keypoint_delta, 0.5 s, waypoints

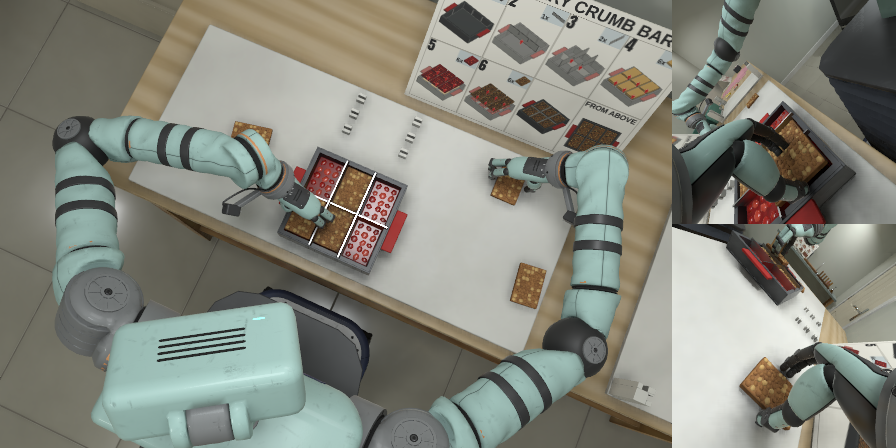R 334 1085 280, 0 100 0, -91 0 41, 57, tips 13 5 105, 18 74 105, 3 74 105. L -56 1042 206, -1 100 -1, -91 0 41, 45, tips 13 -10 104, 18 -68 105, 4 -68 104. Base. Camera 1112, 0 98 18, 100 0 0

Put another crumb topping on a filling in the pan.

R500499500488500506512500495t500507500i500493500m500493500 L501500501495500502503501498t500501500i500499500m500499500 B500500500
